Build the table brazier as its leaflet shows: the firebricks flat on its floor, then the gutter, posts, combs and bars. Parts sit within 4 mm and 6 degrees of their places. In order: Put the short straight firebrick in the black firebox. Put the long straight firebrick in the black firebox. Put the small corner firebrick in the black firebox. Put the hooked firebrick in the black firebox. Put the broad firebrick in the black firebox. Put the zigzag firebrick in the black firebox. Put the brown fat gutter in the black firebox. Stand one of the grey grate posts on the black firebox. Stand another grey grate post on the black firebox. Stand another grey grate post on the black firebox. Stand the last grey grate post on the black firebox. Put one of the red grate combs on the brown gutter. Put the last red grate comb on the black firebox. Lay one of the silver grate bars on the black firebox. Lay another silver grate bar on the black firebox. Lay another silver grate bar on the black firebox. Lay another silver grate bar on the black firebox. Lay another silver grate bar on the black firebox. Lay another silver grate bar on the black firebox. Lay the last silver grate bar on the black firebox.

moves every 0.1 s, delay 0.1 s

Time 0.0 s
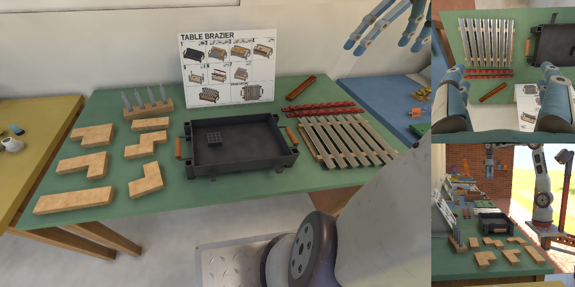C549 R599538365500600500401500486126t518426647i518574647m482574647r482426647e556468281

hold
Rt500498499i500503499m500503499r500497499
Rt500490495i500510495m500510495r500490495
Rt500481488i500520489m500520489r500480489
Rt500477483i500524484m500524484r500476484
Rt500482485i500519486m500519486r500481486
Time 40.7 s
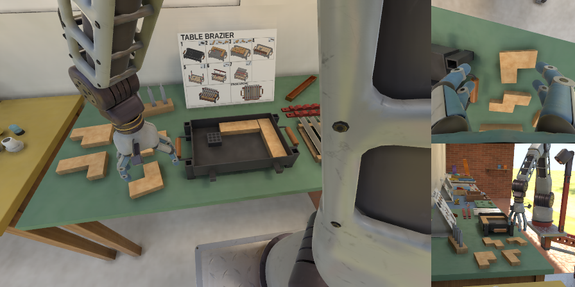C549 R453601320501600501407501462115t518435646i518565647m482565647r482435646e509473281

R486520493500499501500
R492512495
R497505498
hold
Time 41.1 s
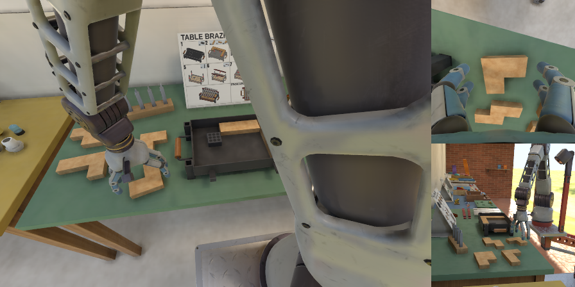C549 R446610316500600500408500461117t518433647i518567647m482566647r482433646e500477284

hold
hold
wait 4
R500504500
R500509500
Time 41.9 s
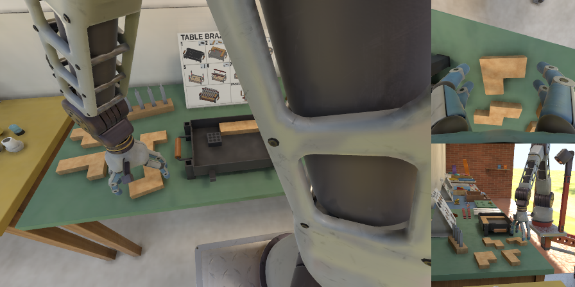C549 R446611316500600500408500461117t518433647i518567647m482566647r482433646e500478284

R500514500500500499500
R500517499
R499516499
R498512499
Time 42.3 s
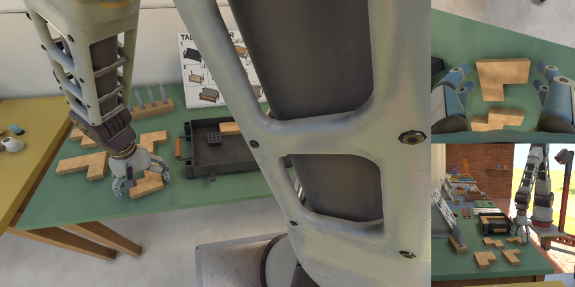C549 R446617316501600500408501461117t518433647i518567647m482566647r482433646e496480286

R498506500
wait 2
Rt500504500i500498500m500498500r500502500
Rt500507500i500495500m500495500r500506500
Rt500510500i500492500m500492500r500509500
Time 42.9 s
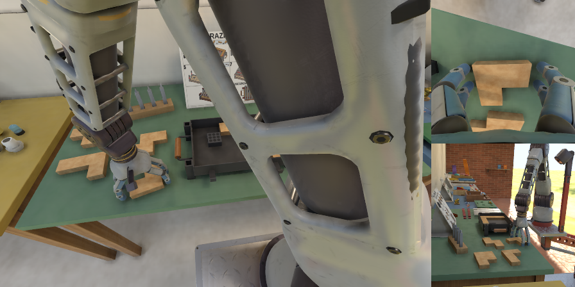C549 R445619316501600500408501461113t518436647i518565647m482565647r482435646e494481287

Rt500510500i500490500m500490500r500510500
Rt500507500i500489500m500489500r500505500
Rt500493500i500495500m500495500r500506500
R500500500t500499501i500493501m500493501r500509501
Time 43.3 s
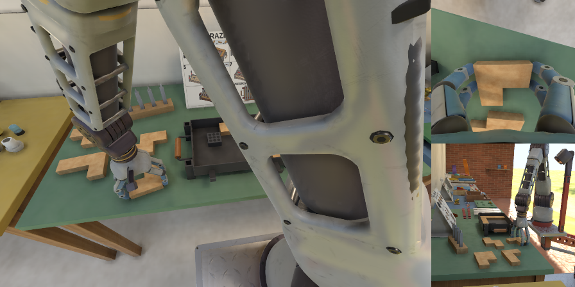C549 R445619316501600500408501461095t518444646i518555646m482555646r482443646e494481287

Rt500514502i500474500m500475500r500527500
Rt500529500i500457495m500457495r500544495
Rt500531498i500452491m500452491r500551491
hold
Rt500529498
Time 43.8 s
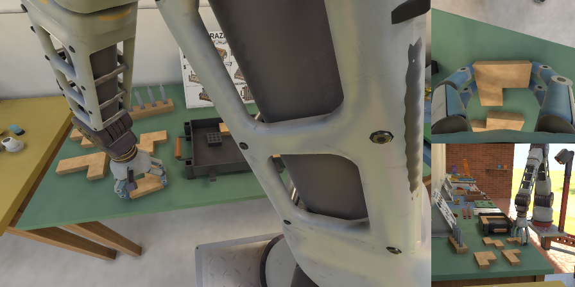C549 R445619316501600500408501461091t518445648i518553647m482553647r482445647e494481287

Rt500528498i500454492m500454492r500548492
Rt500526498i500457493m500456493r500546493
Rt500524499i500459494m500459494r500544494
R500499500t500523499i500460494m500460494r500542495
R500495500
R500490501t500526499i500456493m500456493r500547493
R500482502500502500500t500528498i500454491m500453491r500549491
R500475502500506500500t500529498i500453491r500550491
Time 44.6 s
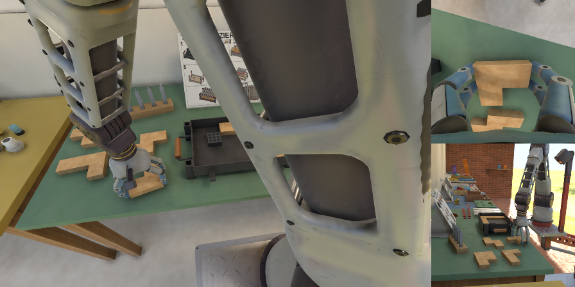C549 R445617316501600500408501461091t518445647i518553647m482552647r482445647e495481286

R502471503500511500500
R504471505500515500500
R505472505500518500500
R505473504500518500500
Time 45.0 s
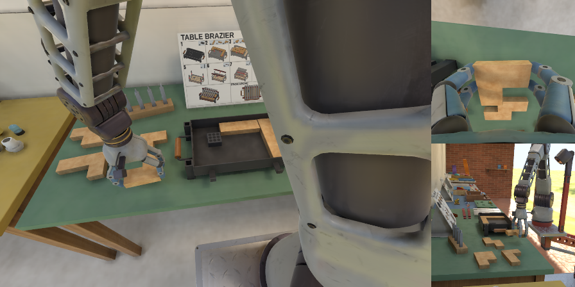C549 R446605318500600500402500478091t518445647i518552647m482552647r482445646e502476283

R506474505500518500500
R507477506500519499500
R506481507500519499500
R506485508500519500500
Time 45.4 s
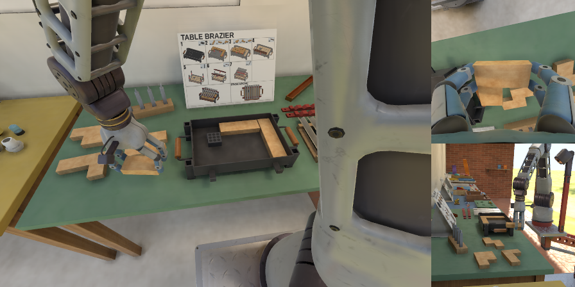C549 R449595320501600499400501506091t518445647i518552647m482552647r482445646e509473280

R507489509501518500500
R508492509501518500500
R508493509500519500500
R509494508500519500500
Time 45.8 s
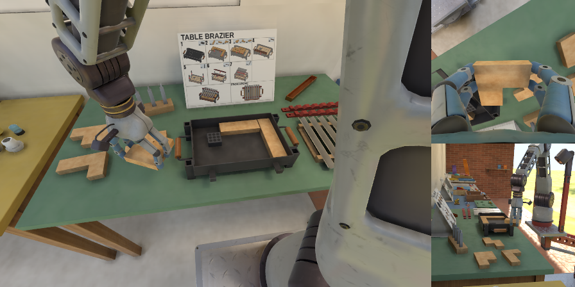C549 R452591324500600500405500532091t518445647i518552647m482552647r482445646e513471280

R509497508500518500500
R509499508500518499500
R508499509500519499500
R508498510501519500500
